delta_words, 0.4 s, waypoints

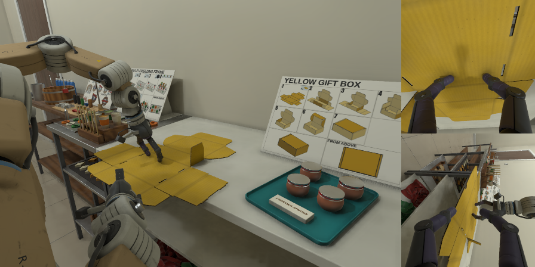R -210 337 540, -30 29 91, -9 -96 28, 45, tips 0 -31 147, 0 30 147. L -180 359 792, 23 95 22, -69 0 72, 55, tips 0 36 146, 0 -36 146. Base. Camera 1178, -1 33 94, 100 3 0

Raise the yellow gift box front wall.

R left 11 down 18 away 52 tipaway 2 tipleft 1 open 1t500500500i500501501 L left 2 down 13 near 1 tipaway 0 open 7t500500501i500493502 B500500500
